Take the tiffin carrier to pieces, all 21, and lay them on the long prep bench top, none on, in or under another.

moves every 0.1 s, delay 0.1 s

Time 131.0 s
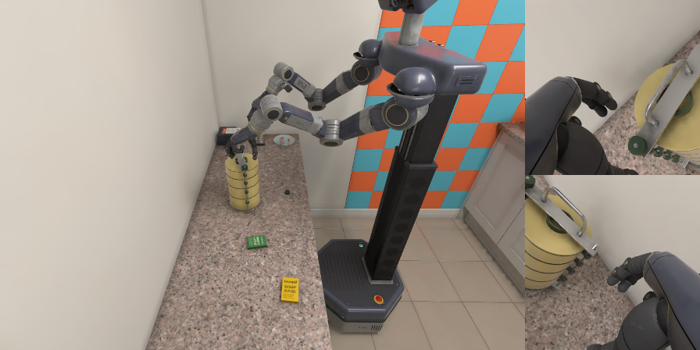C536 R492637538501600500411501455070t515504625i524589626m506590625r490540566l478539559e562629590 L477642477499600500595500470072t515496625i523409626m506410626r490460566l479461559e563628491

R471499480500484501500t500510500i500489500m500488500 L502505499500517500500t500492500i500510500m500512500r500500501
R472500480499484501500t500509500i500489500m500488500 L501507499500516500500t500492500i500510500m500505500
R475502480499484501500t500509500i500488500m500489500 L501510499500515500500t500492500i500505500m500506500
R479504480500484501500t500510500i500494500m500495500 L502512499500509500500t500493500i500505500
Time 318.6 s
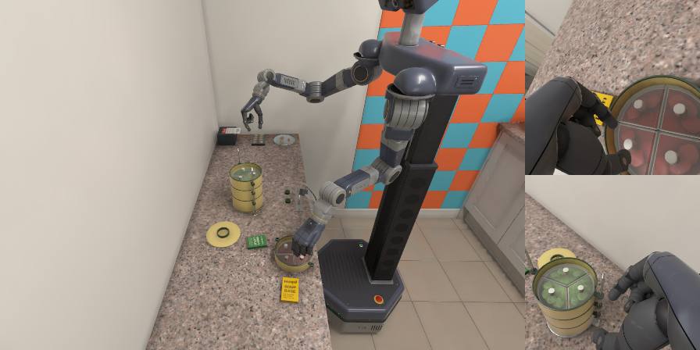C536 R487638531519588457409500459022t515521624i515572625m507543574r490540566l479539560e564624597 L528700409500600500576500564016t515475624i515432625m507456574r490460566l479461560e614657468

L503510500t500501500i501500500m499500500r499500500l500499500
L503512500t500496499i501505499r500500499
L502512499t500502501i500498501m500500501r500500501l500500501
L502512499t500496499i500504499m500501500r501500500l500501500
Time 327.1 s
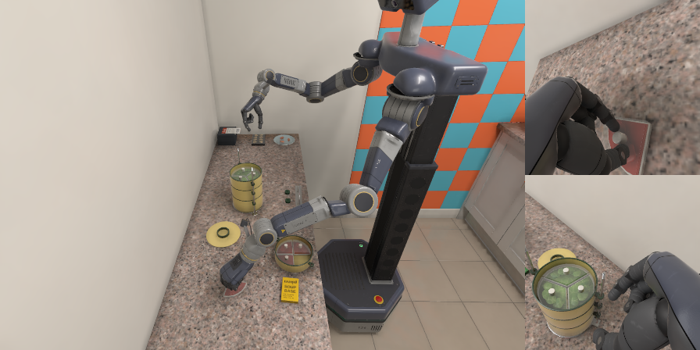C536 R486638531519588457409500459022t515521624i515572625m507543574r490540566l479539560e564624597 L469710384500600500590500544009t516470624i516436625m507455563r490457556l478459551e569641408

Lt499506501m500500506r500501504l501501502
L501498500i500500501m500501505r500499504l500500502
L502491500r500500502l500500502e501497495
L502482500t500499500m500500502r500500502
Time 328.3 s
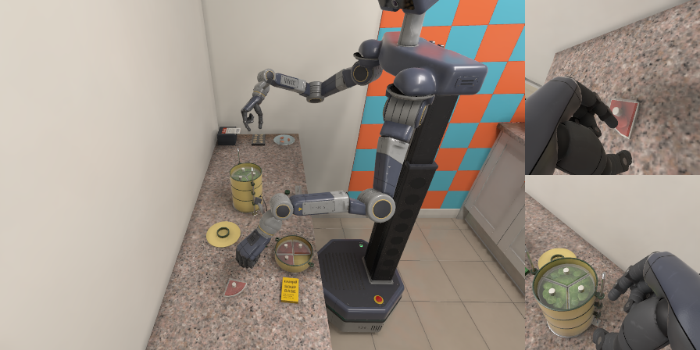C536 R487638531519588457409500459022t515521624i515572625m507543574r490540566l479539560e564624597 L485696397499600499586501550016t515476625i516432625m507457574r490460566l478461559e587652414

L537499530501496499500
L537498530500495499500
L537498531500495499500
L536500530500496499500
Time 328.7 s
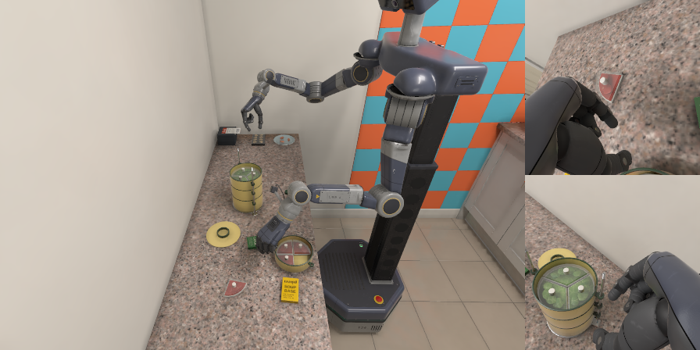C536 R487638531519588457409500459022t515521624i515572625m507543574r490540566l479539560e564624597 L503695412499600500582501557016t515476625i516432625m507457574r490460566l479461559e604660434

L531505526500497499500
L525510521500497499500t500499499i500498500
L516515513i499500500
L507517505
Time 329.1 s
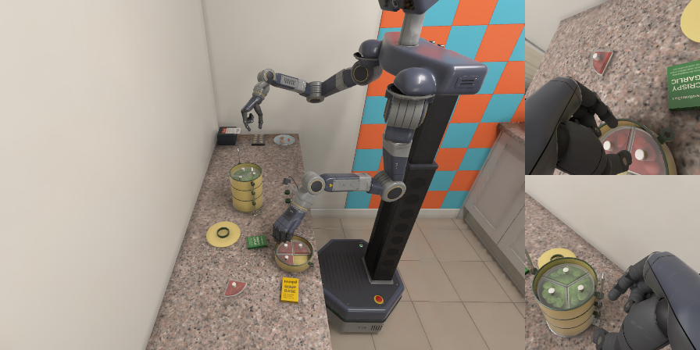C536 R487638531519588457409500459022t515521624i515572625m507543574r490540566l479539560e564624597 L515698422500600500579500562016t515475624i516431625m507457574r490460566l479461559e613660453

L503511501500500500500
hold
L501500500
hold
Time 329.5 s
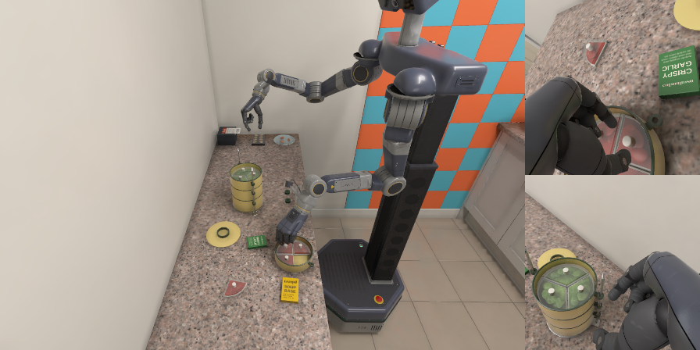C536 R486638531519588457409500459022t515521624i515572625m507543574r490540566l479539560e564624597 L516702423500600500579500562016t515475624i515431625m507457574r490460566l479461559e613660455

hold
hold
L501500499
L501500498
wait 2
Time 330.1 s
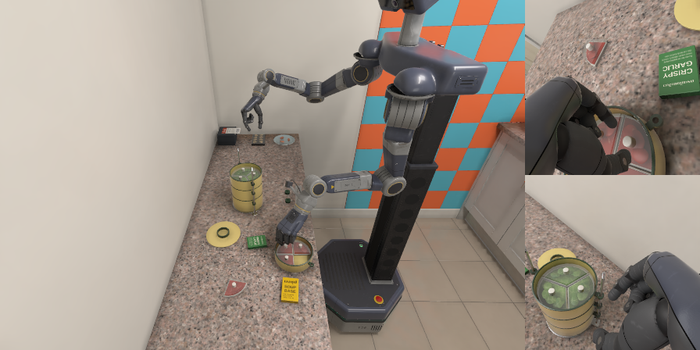C536 R486638531519588457409500459022t515521624i515572625m507543574r490540566l479539560e564624597 L516702423500600500579500562016t515475624i515431625m507457574r490460566l479461559e613660455

hold
L501503500t500499500i501501500
L501507500t500495499i501506499m500500498r500500499l500499499
L501508500t500499500i500501500m499500500r500500501l500499500
L501508500t500496499i500504499m500500498r500500499l500500499
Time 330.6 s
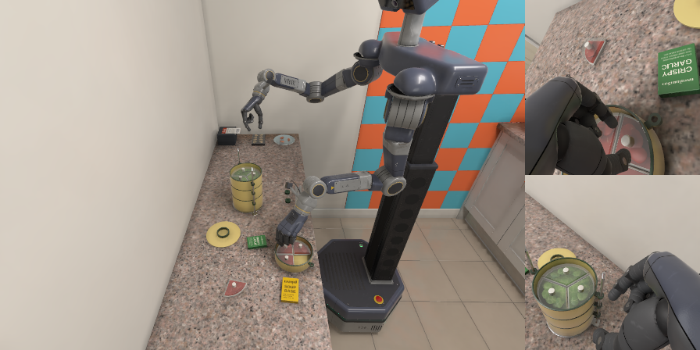C536 R486638531519588457409500459022t515521624i515572625m507543574r490540566l479539560e564624597 L516704423500600500579500562012t515472623i516434625m507457573r490460565l479461559e614660455

L502509500t500501501i500499501m500500501r500500501l500500501
L502508500t500496500i500504500m500500499r500500499l500500499
Lt500503501i500497501m500500501r500500501l500500501
L501501500i500498500
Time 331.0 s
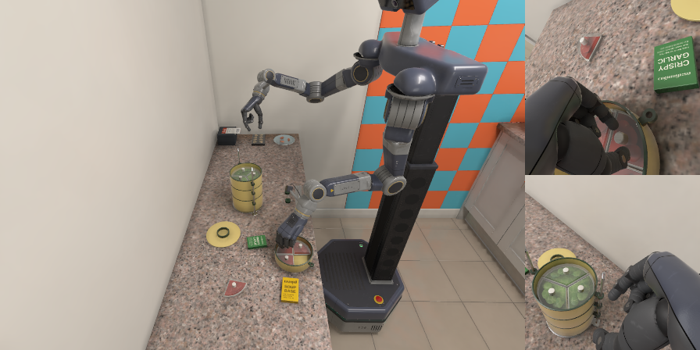C536 R486638531519588457409500459022t515521624i515572625m507543574r490540566l479539560e564624597 L516708423500600500579500562009t515471624i516435625m506457573r490460565l479461559e614660456

hold
Li499499500
Lt500496500i500503500
Lt500495500i500504500
Lt500495500i500504500
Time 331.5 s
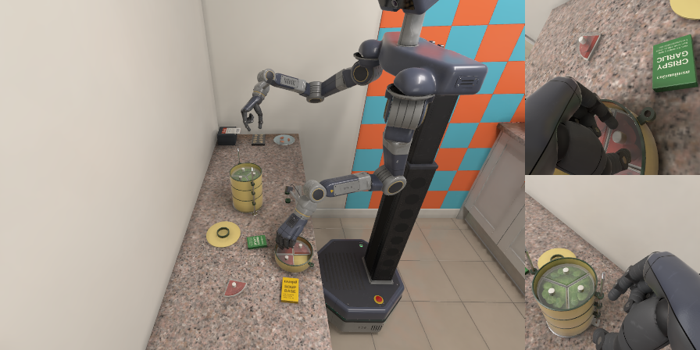C536 R486638531519588457409500459022t515521624i515572625m507543574r490540566l479539560e564624597 L516708423500600500579500562012t515472624i515434625m507457574r490460566l479461560e614660456

Lt500496500i500504500
Lt499496500i500504500
Lt499496500i500505500
Lt500496500i501505500
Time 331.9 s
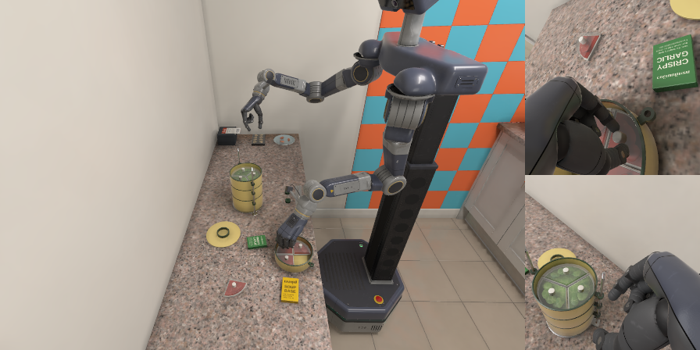C536 R486638531519588457409500459022t515521624i515572625m507543574r490540566l479539560e564624597 L516708423500600500579500562004t515467624i516439625m507457574r490460566l479461560e614660456

Lt500495500i500501500
Lt501496498i501505498r500500499
Lt501491496i501510496m500500497r500500497l500500498
Lt501487495i502515495l501500497
Li502513495m500500497r500500497
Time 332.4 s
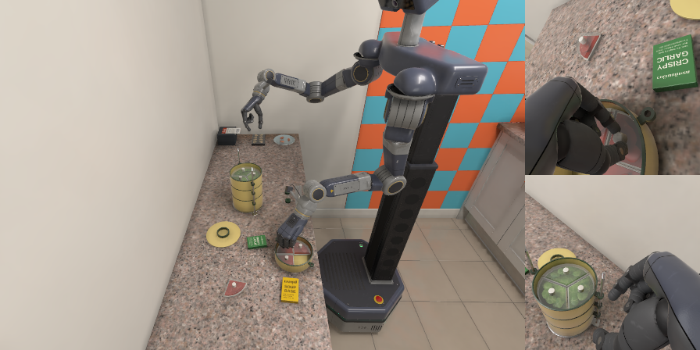C536 R486638531519588457409500459022t515521624i515572625m507543574r490540566l479539560e564624597 L516708423500600500579500562001t515465624i516441625m507457572r490460564l479461559e614660456

Lm500500497r500500497l501499497
Li502512496m500500497r500500497
Lm500500497r500500497l500500498
Lm500500497r500500497l500500498
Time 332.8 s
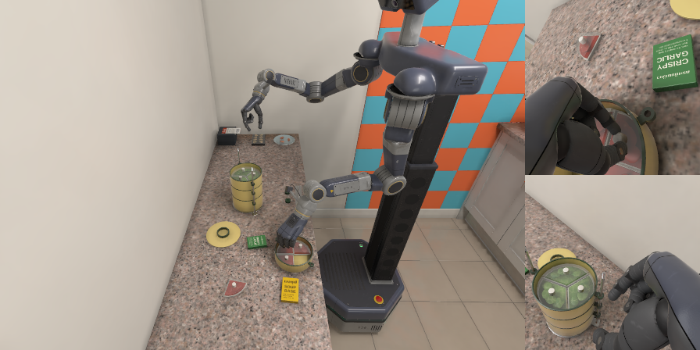C536 R486638531519588457409500459022t515521624i515572625m507543574r490540566l479539560e564624597 L516708423500600500579500562001t515465624i516442625m507456569r490460561l479460555e614660456

hold
L501498500m500500497r500499498l500499498
L501492500
L501485500
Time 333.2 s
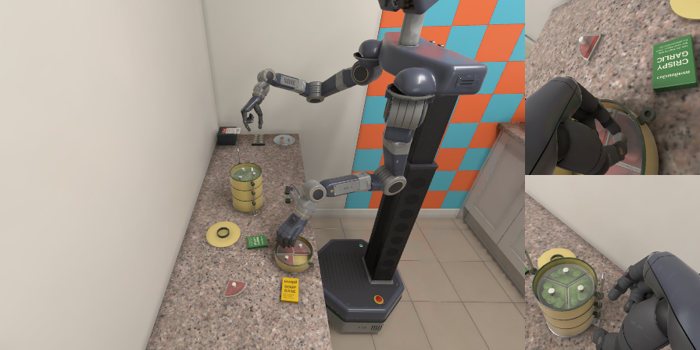C536 R486638531519588457409500459022t515521624i515572625m507543574r490540566l479539560e564624597 L516707423500600500579500562001t515465624i516442625m507456566r491460558l479459553e614660456

L501482500t502487496m500499498r499499498l500499498
L501481500
L501481500
L499482499r500498499
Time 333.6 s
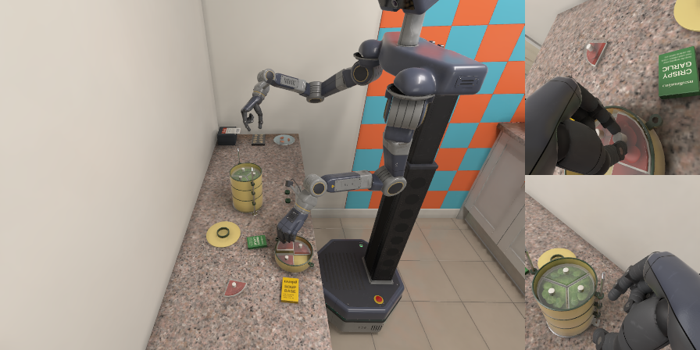C536 R486638531519588457409500459022t515521624i515572625m507543574r490540566l479539560e564624597 L516699423500600500579500562001t515464624i516441625m507455563r490459556l478458551e613660454

L490486496500502500500
L480490494500505500500
L472495491500506500500
L467498490500507500500e471495444
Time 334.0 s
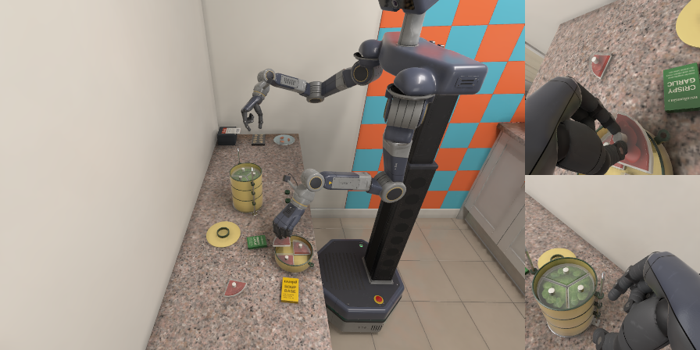C536 R487638531519588457409499459022t515521624i515572625m507543574r490540566l479539560e564624597 L509694422500600500582500558001t515464624i516441625m507455563r490457556l478458551e606661439

L466498490501507500500e469491448
L467499490501507500500e470488459
L467498490500507501500e470486468
L467498490500507501500e470485473
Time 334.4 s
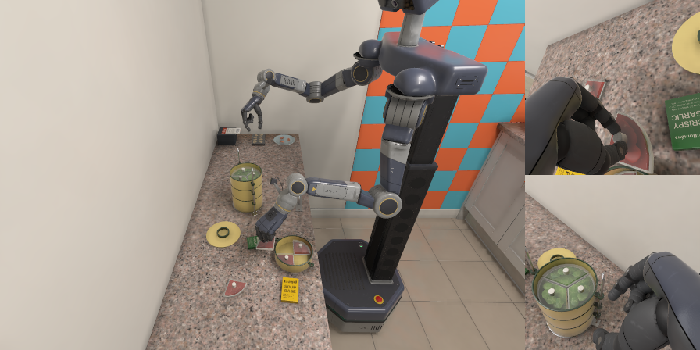C536 R486638531519588457409500459022t515521624i515572625m507543574r490540566l479539560e564624597 L494694417501600500587499549001t515464624i516441625m507455563r490457556l478458551e593656420

L466499491500507501500e469484477
L465498491500507501500
L465498490500507501500
L466500491500507501500
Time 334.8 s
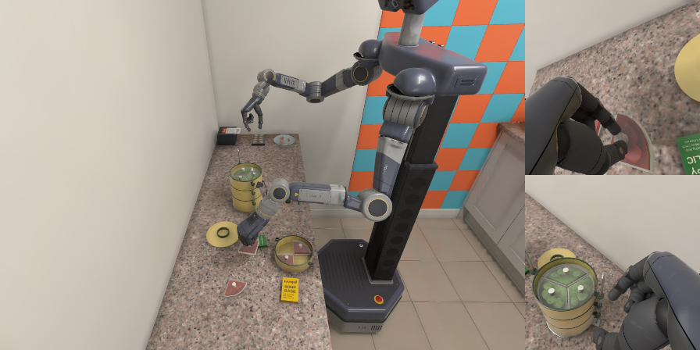C536 R486638531519588457409500459022t515521624i515572625m507543574r490540566l479539560e564624597 L478693413501600500592500539001t515464624i516441625m507455563r490457556l478458551e578648411

L471505492500506501500
L478511494500504501500
L488515496500502501500
L497518499
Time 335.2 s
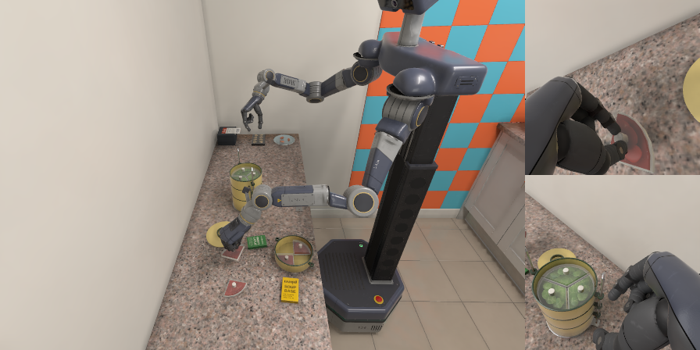C536 R486638531519588457409500459022t515521624i515572625m507543574r490540566l479539560e564624597 L466697410500600500595500532001t515464624i516441625m507455563r490457556l478458551e569642410

L502519501
L503518500
L502516500
L502514501
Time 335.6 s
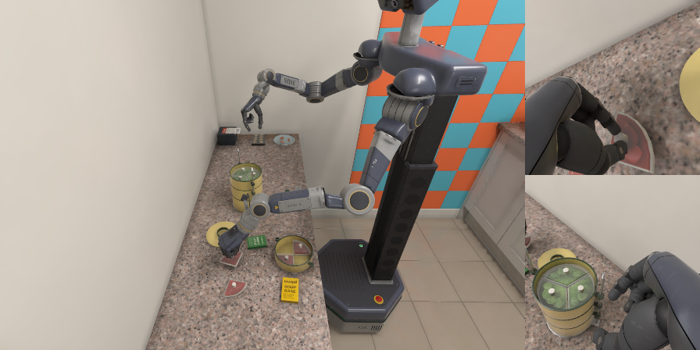C536 R487638531519588457409500459022t515521624i515572625m507543574r490540566l479539560e564624597 L465705410500600500595500531001t515464624i516441625m507455563r490457556l478458551e569643412

L502508501
hold
hold
hold
L501499500
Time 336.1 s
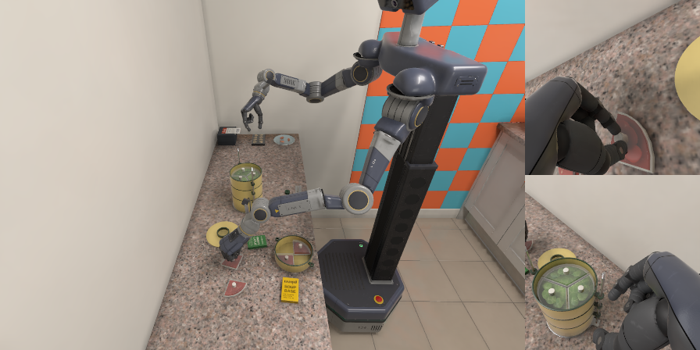C536 R486638531519588457409500459022t515521624i515572625m507543574r490540566l479539560e564624597 L466708410500600500595500532001t515464624i516441625m507455563r490457556l478458551e569644413

L501500500
L500501500
L501502500
L501501500
L501501501
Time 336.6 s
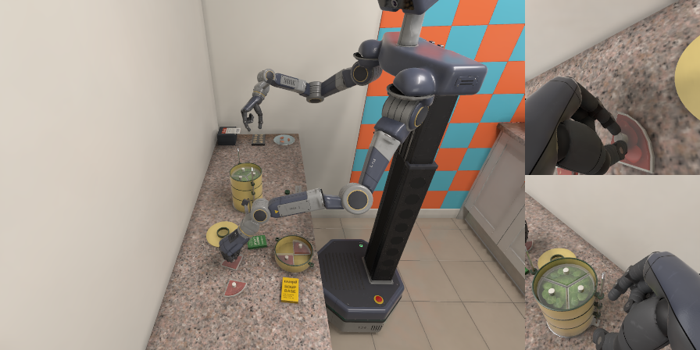C536 R487638531519588457409499459022t515521624i515572625m507543574r490540566l479539560e564624597 L465708410499600500595501531000t516460623i517447624m507455563r490457556l478458551e568644413

Lt501493498i501506498
L502505500t501493498i501507498
Lt501492497i501508497
hold
Lt501494498i501505498m500500501r500500501l500500501
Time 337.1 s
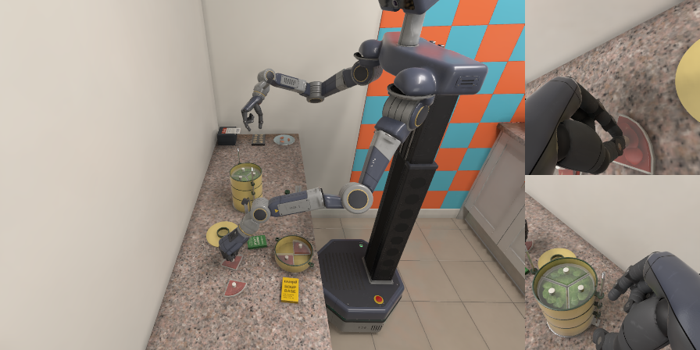C536 R487638531519588457409499459022t515521624i515572625m507543574r490540566l479539560e564624597 L465708410499600500595501531000t515459622i517447624m507455563r490457556l478458551e568643413

Lt500503500i500497500m500502503r500501502
Lt500512501i499488501m499501507r500502506l501502505
Lt499516502i498485502r500502509l501502508
Lt500518503i498485502m500500504
Lt500514502i499493501m500500502l500501504
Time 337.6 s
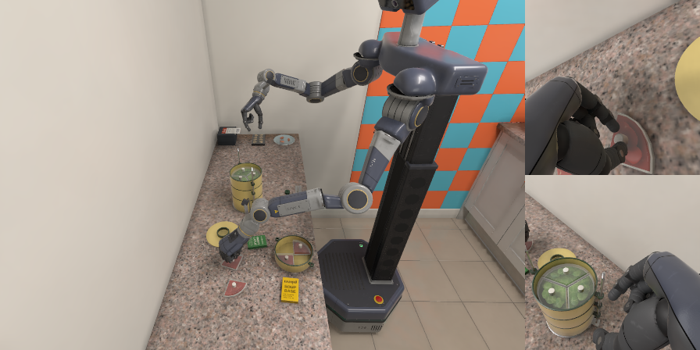C536 R486638531519588457409500459022t515521624i515572625m507543574r490540566l479539560e564624597 L465710410500600500595500532013t515473624i515433625m506457570r490460564l479460558e568644413

Lt500504500i500498500m500500502r500500502
Lt500499500i500501500m500500502
L502494500t500497500m500500502e499497496
L502486500m500500502
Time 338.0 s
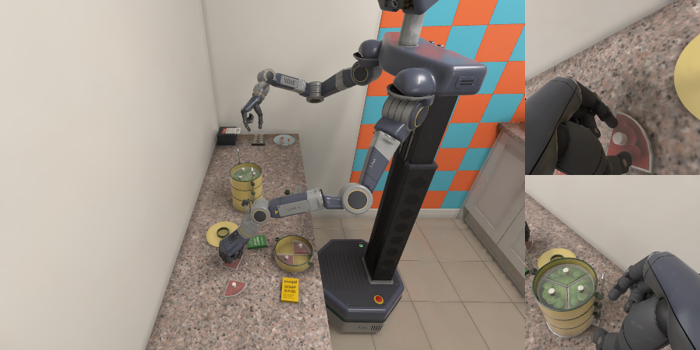C536 R487638531519588457409500459022t515521624i515572625m507543574r490540566l479539560e564624597 L465709410500600500595500532017t515476624i515431626m506457572r490460566l479461560e568643412

L502477500500501500500
L505470499500503500500
L513473499500507500500
L524484500500513500500
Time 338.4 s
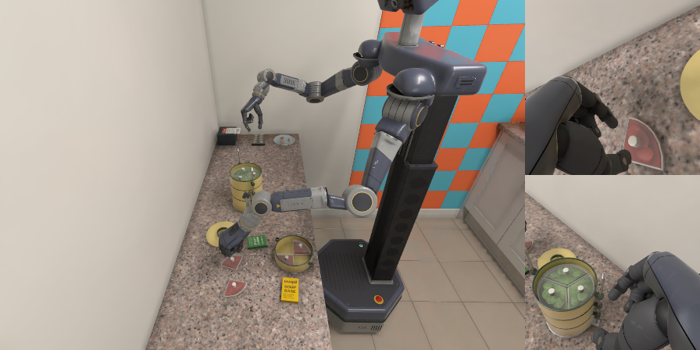C536 R486638531519588457409500459022t515521624i515572625m507543574r490540566l479539560e564624597 L468698410499600499596501526016t515475625i515431626m506457573r490460566l479461560e572644409

L530493501500517500500
L531496500501517500500
L532498500501517499500e526505493
L533499500500518499500
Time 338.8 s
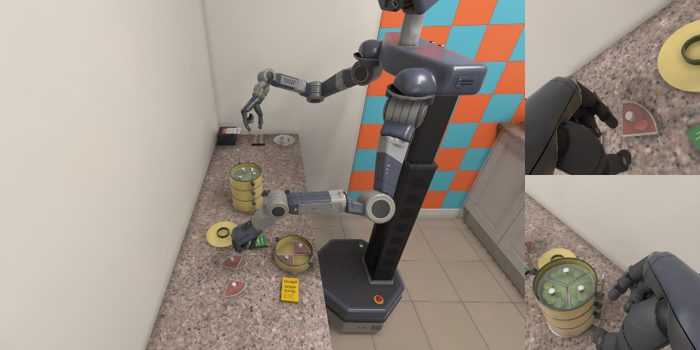C536 R487638531519588457409500459022t515521624i515572625m507543574r490540566l479539560e564624597 L481695410499600500600501501016t515475625i515431626m506457573r490460566l479461560e586648407

L533499500500518500500
L532498500500518500500
L532498500500518499500
L532499499501518499500
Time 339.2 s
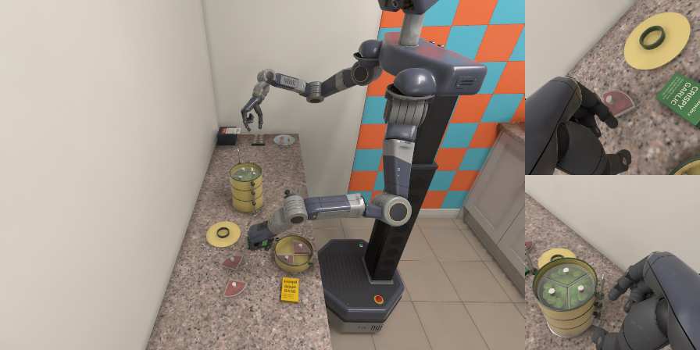C536 R487638531519588457409500459022t515521624i515572625m507543574r490540566l479539560e564624597 L495695410499600499596501473016t515475625i515431626m506457573r490460566l479461560e597651407

L532499499501517499500
L532499499500517499500e516499498
L531502499500517499500
L529507499500517499500
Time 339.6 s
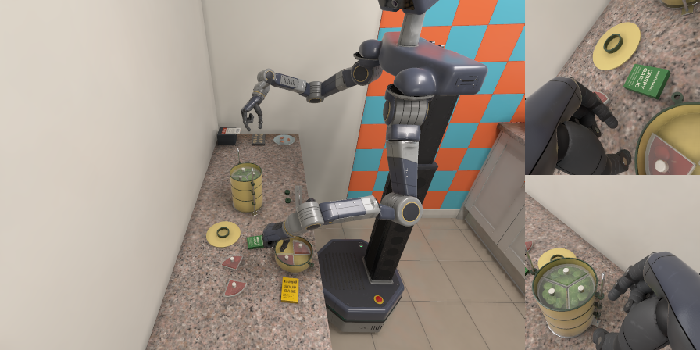C536 R486638531519588457409500459022t515521624i515572625m507543574r490540566l479539560e564624597 L509695409499600500586501449016t515475625i515431626m506457573r490460566l479461560e605651408

L523512500500513499500
L513515499500507499500
L505513500
L502507500
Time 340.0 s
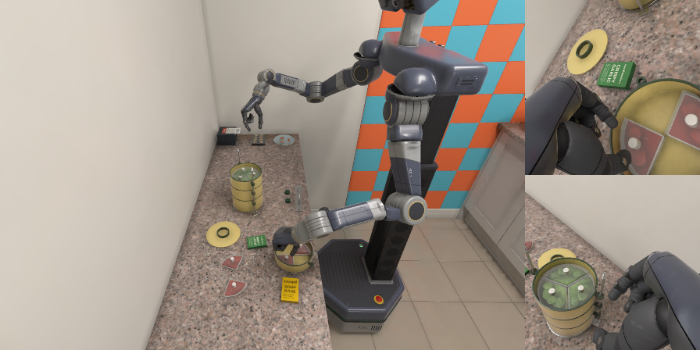C536 R487638531519588457409500459022t515521624i515572625m507543574r490540566l479539560e564624597 L515700409500600500579500438016t515475625i515431626m506457573r490460566l479461560e608652410

hold
L501499500
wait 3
L501499501
hold
hold
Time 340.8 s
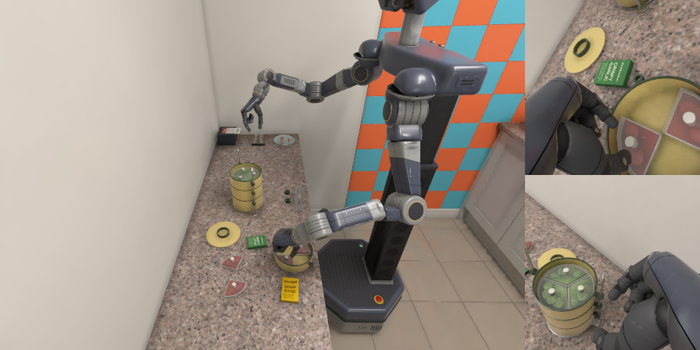C536 R486638531519588457409500459022t515521624i515572625m507543574r490540566l479539560e564624597 L515701409500600500579500439016t515475625i515431626m506457573r490460566l479461560e608652410

hold
L501504501
L501509501501500501500t500498500i500502500
L501510501t500499500i500501500
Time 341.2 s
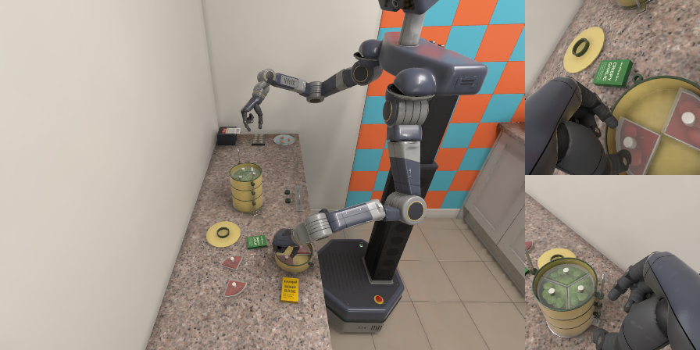C536 R487638531519588457409500459022t515521624i515572625m507543574r490540566l479539560e564624597 L515702409500600500579500439016t515475625i515432626m506457573r490460566l479461560e608653410

L501510500i500502500
L501510500i500501500
L501509500
L501505501
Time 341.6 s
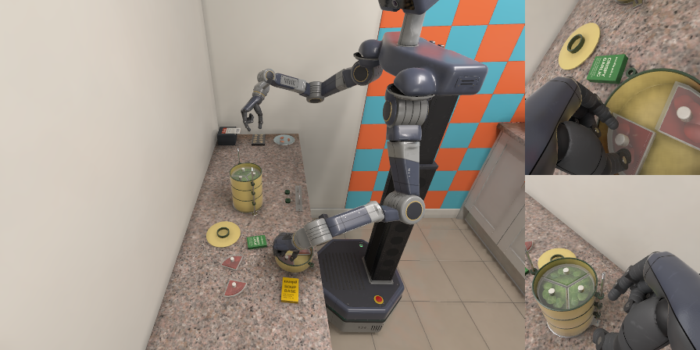C536 R486638531519588457409500459022t515521624i515572625m507543574r490540566l479539560e564624597 L515707409499600501579501439014t515474625i515433626m506457574r490460566l479461560e608653412

hold
L501500500
hold
Lt500495500i500505500
Li500506500
Lt500495500i500506500
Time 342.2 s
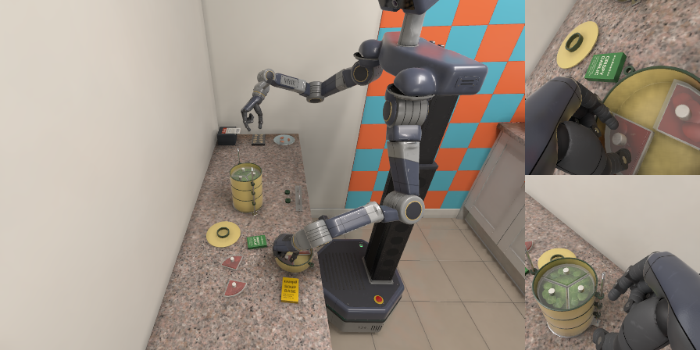C536 R486638531519588457409500459022t515521624i515572625m507543574r490540566l479539560e564624597 L515708409499600501579501439010t515472625i515435626m506457574r490460566l479461560e608653412

Lt500495500i501506500
Lt500495500i501506500m500500501
Lt500495500i501506500
Lt500497499i500504499
